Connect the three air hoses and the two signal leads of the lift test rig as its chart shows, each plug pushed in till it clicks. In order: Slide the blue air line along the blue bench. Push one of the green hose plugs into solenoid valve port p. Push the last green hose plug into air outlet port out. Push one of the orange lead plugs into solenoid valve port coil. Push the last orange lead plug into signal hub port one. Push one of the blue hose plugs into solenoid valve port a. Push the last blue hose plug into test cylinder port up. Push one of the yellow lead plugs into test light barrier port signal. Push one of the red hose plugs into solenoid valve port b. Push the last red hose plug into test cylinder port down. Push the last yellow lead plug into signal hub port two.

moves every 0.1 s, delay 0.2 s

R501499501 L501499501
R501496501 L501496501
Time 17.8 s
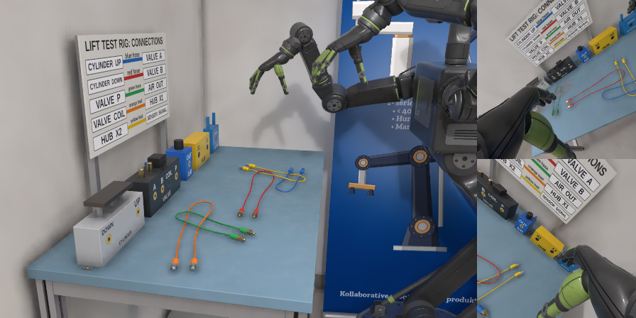C517 R527556637500600500401500513096t515488623i521606624m504606625r487607622l472604602e591566661 L563534528500600500599500487096t515512623i521394624m504394625r487393622l472396602e637500468

R501489501e500490500 L502489501e500490501
R502481501e500482500 L502480501e500481500
R502476501e500478500 L501476501e499477500
R501479501e500480500 L501479501e499479500
R501484501e501484500 L501484501e499483500
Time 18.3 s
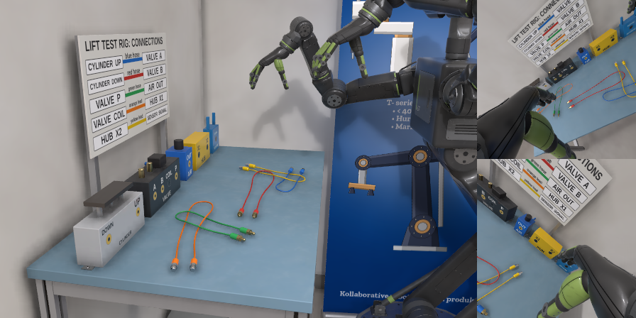C517 R527550637500600500401500513096t515488623i521606624m504606625r487607622l472604602e591562661 L563529528500600500599500487096t515512623i521394624m504394625r487393622l472396602e637496468

L502491501
hold
hold
hold
hold
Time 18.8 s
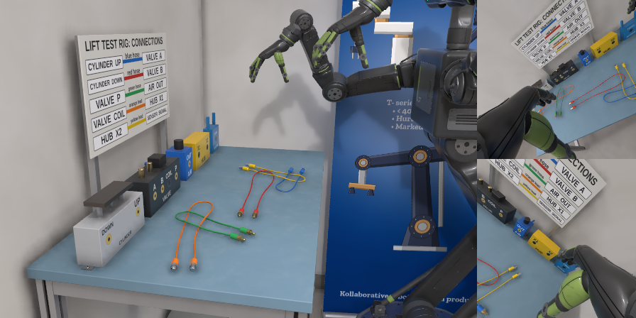C517 R527545637500600500401500513096t515488623i521606624m504606625r487607622l472604602e591555661 L563524528500600500599500487096t515512623i521394624m504394625r487393622l472396602e637489467

hold
B503504501
B507512502
B512522504
B517530506
B521537508
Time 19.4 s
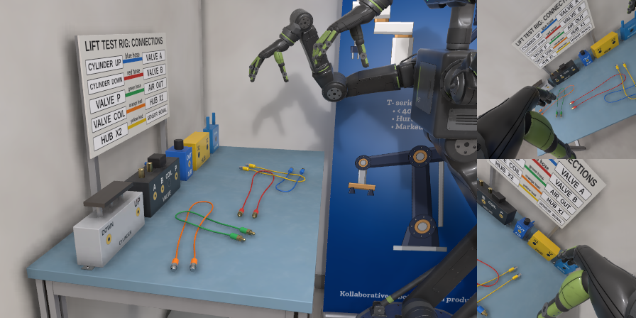C517 R526545635500600499401500513096t515488623i521606624m504606625r487607622l472604602e587555656 L562523526500600499599500487096t515512623i521394624m504394625r487393622l472396602e635489463

L499500497 B525545509
B529551510
B531555511
B533557511
B534559511
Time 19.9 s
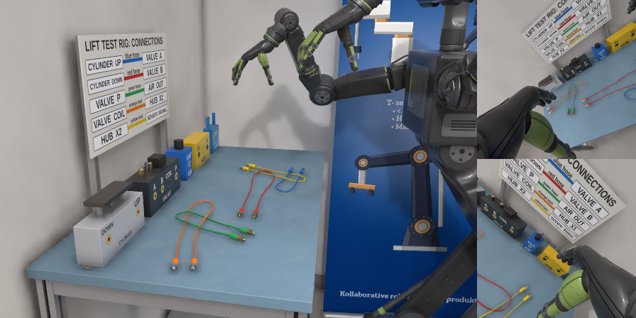C517 R510545612500600500400500510096t515488623i521606624m504606625r487607622l472604602e573555637 L549523504500600500600500490096t515512623i521394624m504394625r487393622l472396602e625489445

B534560512
B533559512
B532557511
B530554510
B527548510
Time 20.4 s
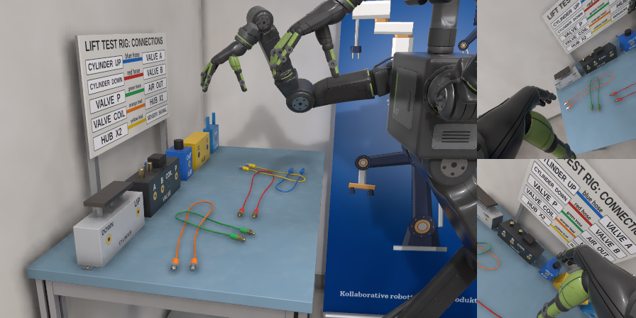C517 R485545572500600500400500505096t515488623i521606624m504606625r487607622l472604602e544555597 L529523466500600500600500495096t515512623i521394624m504394625r487393622l472396602e607489408

B524542509
B520535507
B516527505
B511519504
B506510502
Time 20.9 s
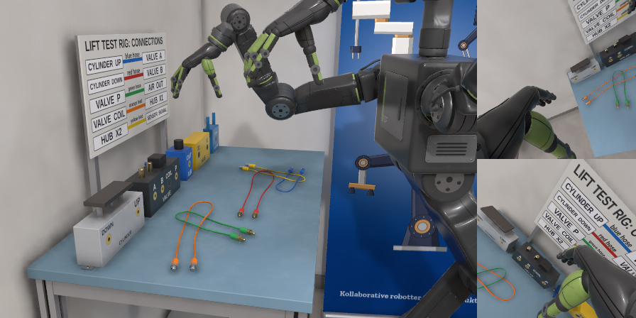C517 R470545546501600500400501502096t515488623i521606624m504606625r487607622l472604602e531555577 L518524441500600500600500498096t515512623i521394624m504394625r487393622l472396602e599489390

hold
hold
hold
hold
hold
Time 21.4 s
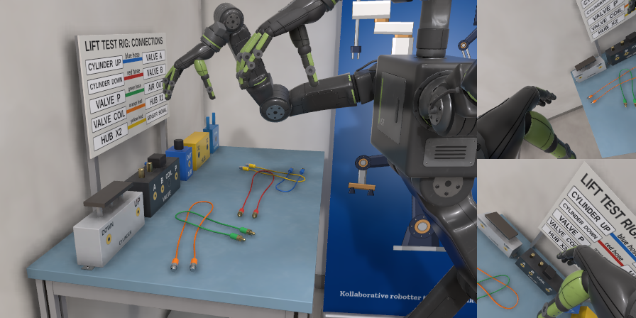C517 R467545541500600500400500502096t515488623i521606624m504606625r487607622l472604602e528555571 L516523437500600500600500499096t515512623i521394624m504394625r487393622l472396602e596489385

hold
hold
hold
hold
hold
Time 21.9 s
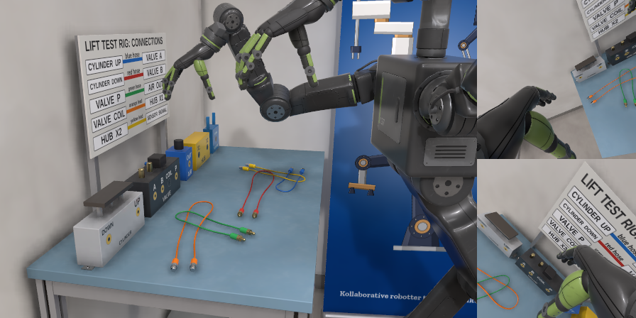C517 R467545540500600500400500501096t515488623i521606624m504606625r487607622l472604602e527555571 L515524436500600500600500499096t515512623i521394624m504394625r487393622l472396602e596489384

Rm500499500
Ri498500500m500485500r500492501l500499501
Ri496500500m500453485r500462496l502480507
Ri495500500m501445465r502437471l505448498
Rm502457453r502446450l507437471
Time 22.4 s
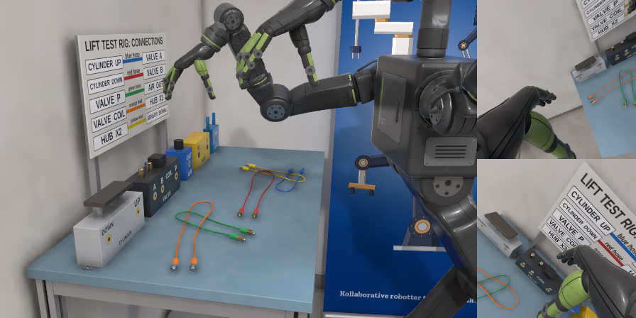C517 R467545540500600500400500501096t515488623i520606624m504597625r487602622l472603603e528555571 L515523436500600500600500499096t515512623i521394624m504394625r487393622l472396602e596489384

Ri498500500m502482464r502473451l505458452
Rr501495472
Rm501499494l501500484 L501499501
Rl501500498
R503501502499498500500t500511501i500489501r500500498l500500497 L501501500
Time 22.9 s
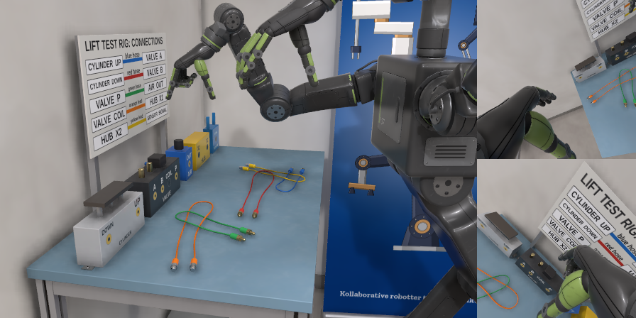C517 R467545540500600500400500501072t515488623i516605624m506544576r490540569l478538565e527555571 L515523436500600500600500499096t515512623i521394624m504394625r487393622l472396602e596489384

R507505503499495500500e504508509 L500504499
R512510506498491500500t500513501i500487500r500500499e507511519 L499507498501500501500
R517516508497487500500t500510496i499487489e512515530 L499510497502500501500
R521519509496484500500t500512490i500486484e516516536 L498514496502500501500
R522521509496482499500t501513483i501489484e519515538 L497517494502500502500
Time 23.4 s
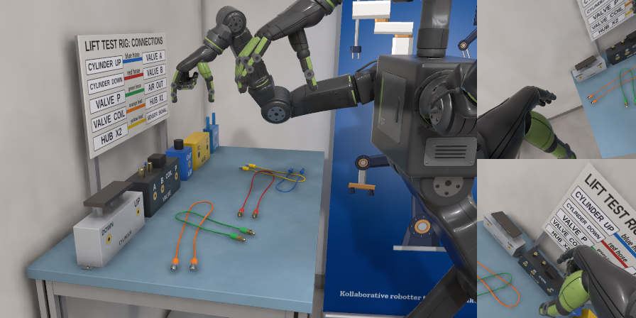C517 R470548541500600498400500492052t515501624i516591625m507544574r490540566l478539560e531560579 L515526435500600501600500499096t515512623i521394624m504394625r487393622l472396602e596492382

R522522510496481498500t501509486i502490492e521512538 L496520492502500502500
R522521509496481498500t501511491i502490497e522509537 L495521491503500502500
R522520509495482498500t500511497i501488500e523510532 L495523491503500502500
R522522509495482498500t501510499i501489500 L495523490503500502500
R521522509496481498500t501509499i500495500 L496523490502500502500
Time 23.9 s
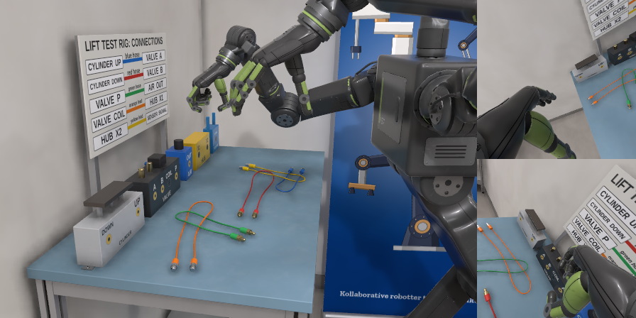C517 R482560545504600492409500459024t517519607i517571608m507544574r490540566l478539559e542566598 L512537431497600506600503499096t515512623i521394624m504394625r487393622l472396602e595502376

R521522509496481497500t501506500i501496500 L496524491502500502500
R522521509497482497500t500505500i500498500 L495523491503500502500
R522521510497482497500t499496500i500496499 L494523490503500502500
R522521509497482497500t500503497i501490496m500500497r500501498l501501498 L495523490503500503500
R522521508497482496500t500502500i500499500m499500500r500501500l501500500 L495523491503500503500
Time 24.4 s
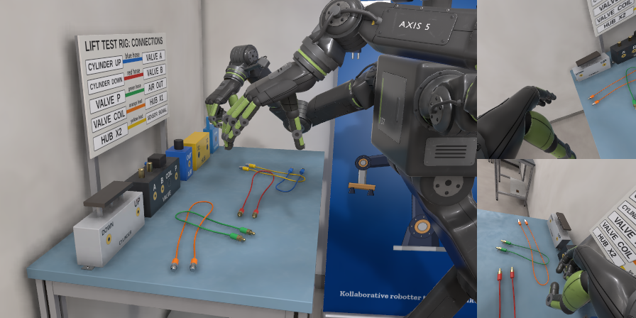C517 R492571549511599488425500434008t518530607i518562608m507544574r490540566l478539559e550573604 L509549426494599511600506499096t515512623i521394624m504394625r487393622l472396602e595513372

R522522508498482496500i500502501m500500501r500500501 L495523491502500502500
R521521509498482496500t500501500i499505502 L495524490502500502500
R521521509498482496500t500501500e511504507 L496522491503501502500
R522521508498481496500e512499511 L496521492503500502500
R523521508498481496500e511499509 L497518492502500502500
